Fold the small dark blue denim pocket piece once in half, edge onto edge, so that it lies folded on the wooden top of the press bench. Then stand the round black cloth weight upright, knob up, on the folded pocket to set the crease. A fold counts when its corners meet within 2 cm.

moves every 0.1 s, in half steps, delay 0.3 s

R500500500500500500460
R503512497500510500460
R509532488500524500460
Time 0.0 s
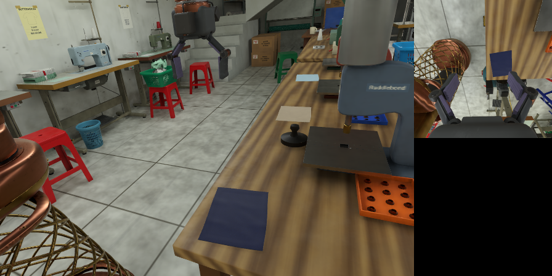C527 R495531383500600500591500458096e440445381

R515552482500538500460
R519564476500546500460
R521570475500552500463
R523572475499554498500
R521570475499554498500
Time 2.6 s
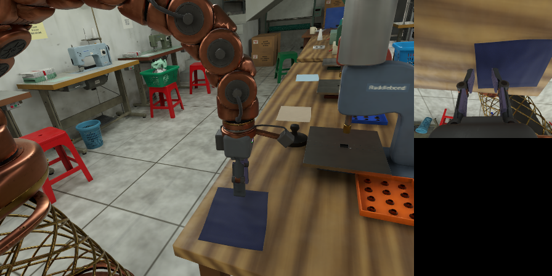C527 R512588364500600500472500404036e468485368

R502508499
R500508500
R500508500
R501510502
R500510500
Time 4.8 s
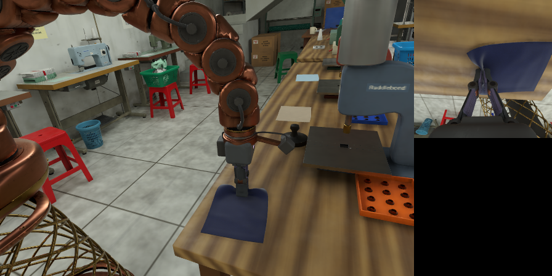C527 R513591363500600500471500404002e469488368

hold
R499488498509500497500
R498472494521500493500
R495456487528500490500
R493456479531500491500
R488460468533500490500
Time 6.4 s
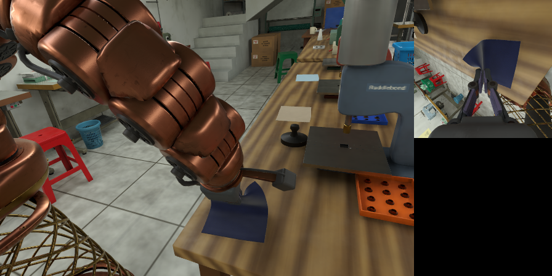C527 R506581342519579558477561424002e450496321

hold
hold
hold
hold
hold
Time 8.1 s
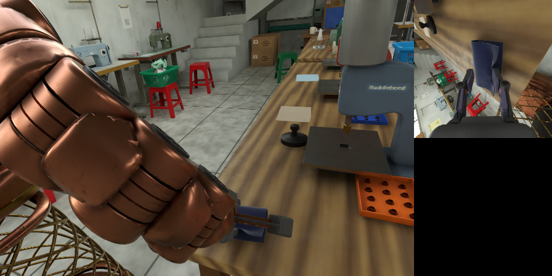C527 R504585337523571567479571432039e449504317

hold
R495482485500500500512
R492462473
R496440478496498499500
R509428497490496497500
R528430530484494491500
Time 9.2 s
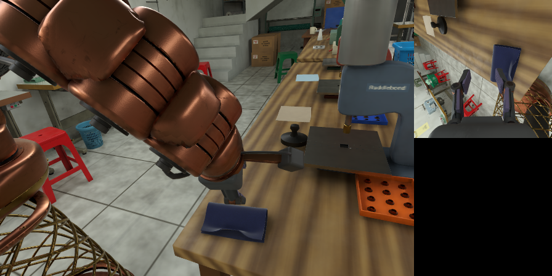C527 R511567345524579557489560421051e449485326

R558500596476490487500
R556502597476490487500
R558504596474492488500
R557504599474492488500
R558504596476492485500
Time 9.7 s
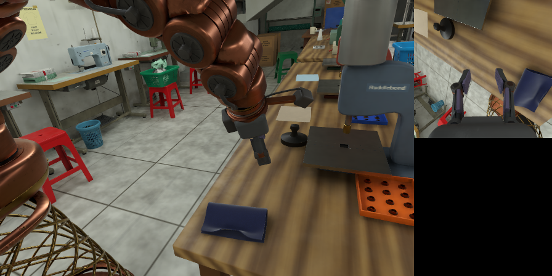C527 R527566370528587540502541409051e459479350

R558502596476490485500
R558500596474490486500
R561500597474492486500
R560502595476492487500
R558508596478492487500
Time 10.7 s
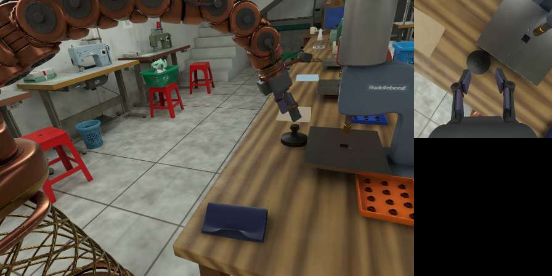C527 R556570419540591509521500402051e475494401

R503512497
hold
hold
hold
R500504500
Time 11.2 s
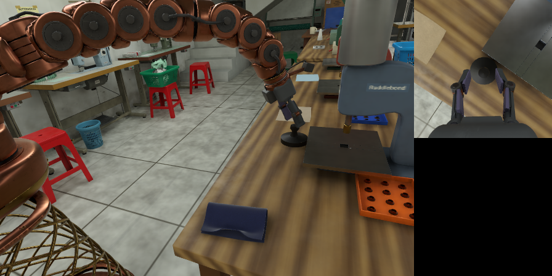C527 R559576421542591509521500402051e477500402

R502510499
R502512499
R502512499
R502510499
R502512499
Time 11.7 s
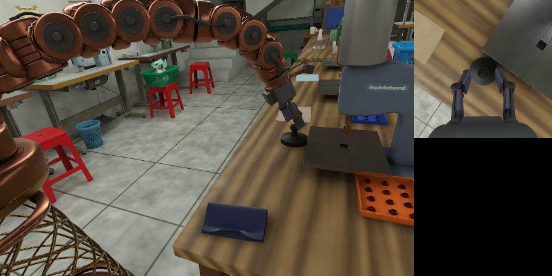C527 R559578421542591509521500402051e478502402

R502512499
R502512499
R502512499
R500512500
R498512501
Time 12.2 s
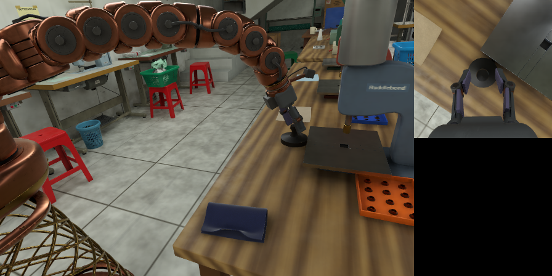C527 R560581421542590509521500402051e479504402

R498512501
R500510500
hold
hold
hold
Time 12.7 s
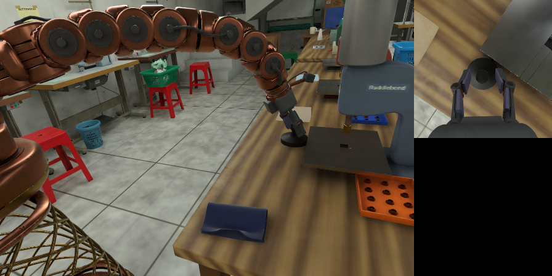C527 R560584421542590509521500402051e479506402

R498500501500500500460
R498500501500500500460
R500500500500500500460
R500500500500500500460
R500500500500500500460
hold
R499500498
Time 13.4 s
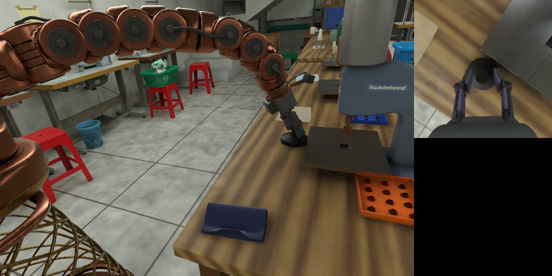C527 R560584421542590509521500402036e479506402

hold
hold
hold
hold
hold
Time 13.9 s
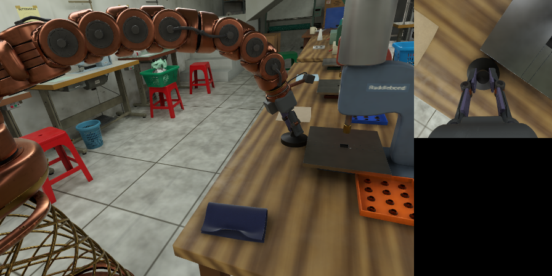C527 R560584421542590509521500402024e479506402

R487484505
R472468510
R454444508500502500500
R442432493500506500500
R439448460500510500500
R442470427501514502500
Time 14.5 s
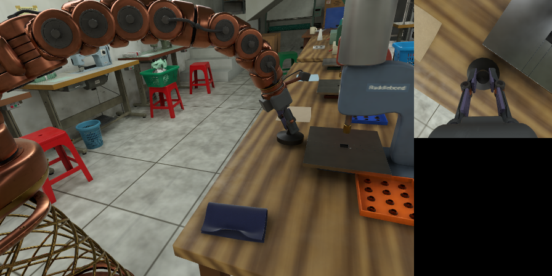C527 R554579422542590509520500402024e475497404

R448486408501518502500
R451490405500518500500
R448494404499516503500
R448492404501516502500
R448490404500518500500
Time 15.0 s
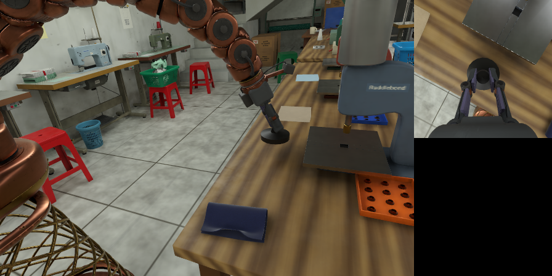C527 R539573404543590504508501400024e464480395

R450494403498518501500
R450492403499518503500
R450494403500518500500
R449494401500518500500
R449492401500516500500
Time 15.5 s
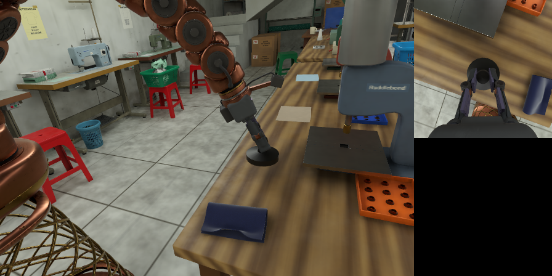C527 R525573379542591497493500400024e456473381

R450492403498516501500
R449496406498514501500
R457506416
R463520428500504500500
R477532455
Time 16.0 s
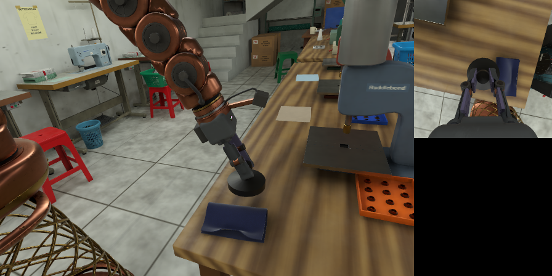C527 R512573353542590491479500402024e448469365

R490534478
R498526494
R499518498
R500510500
R500506500
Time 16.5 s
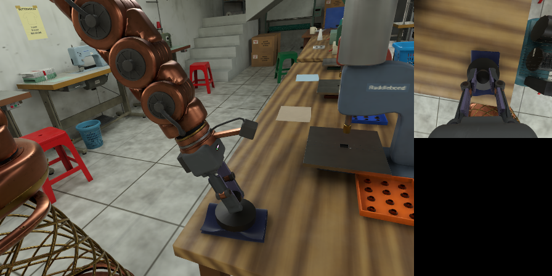C527 R506582343541591491477501403024e448474355

hold
hold
hold
R500496500500500500500
hold
hold
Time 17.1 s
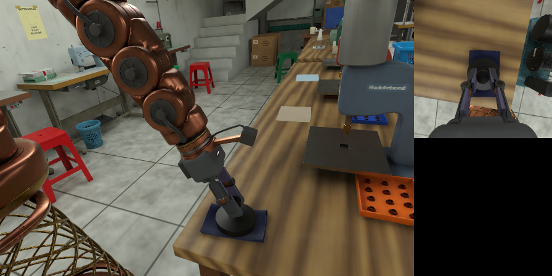C527 R506583343542590490477500403024e449475356

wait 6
R500500500500500500522
hold
hold
hold
hold
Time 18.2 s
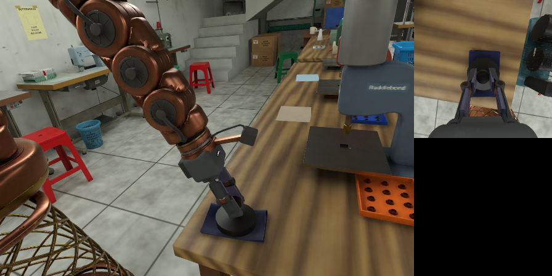C527 R506583343541590490477500403028e449475356

hold
R498496501
R490476502
R482452504
R477428506
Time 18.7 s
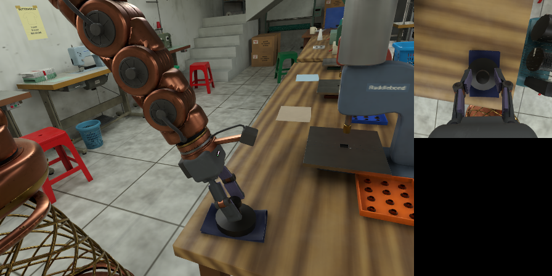C527 R506583343541590490477500403046e449475356

R475412507
R474404505
R481406505
R482424504
R489442504
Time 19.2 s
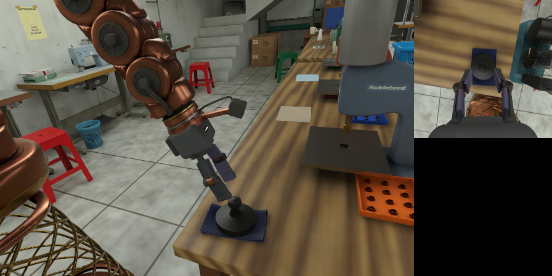C527 R501566344542590490477500403046e437460358

R492468503
hold
hold
hold
hold
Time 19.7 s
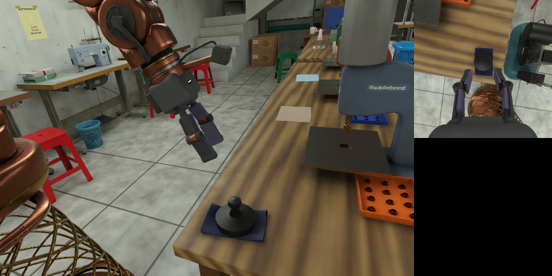C527 R498551345542590490477500403046e430451359

hold
hold
hold
hold
hold
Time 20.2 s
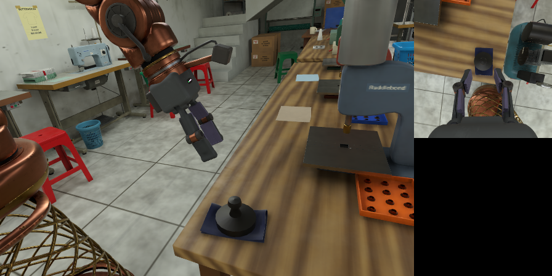C527 R498551345541590490477500403046e430451359

hold
hold
hold
hold
hold
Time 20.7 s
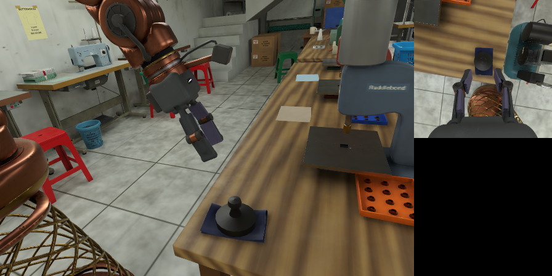C527 R498551345541590490477500403046e430451359

done
